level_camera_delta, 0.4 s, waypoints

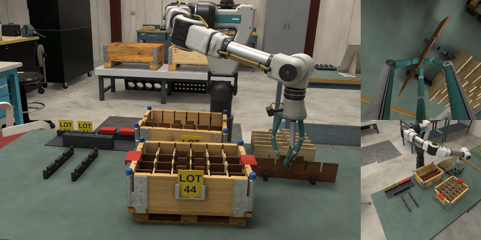R 336 442 965, 0 100 0, 12 0 99, 1, tips 0 -9 199, 4 4 199, -5 4 198. Base. Camera 507, 1 31 95, 100 -2 0

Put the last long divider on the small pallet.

R501434499500500500499t500509497i492494496m509494496
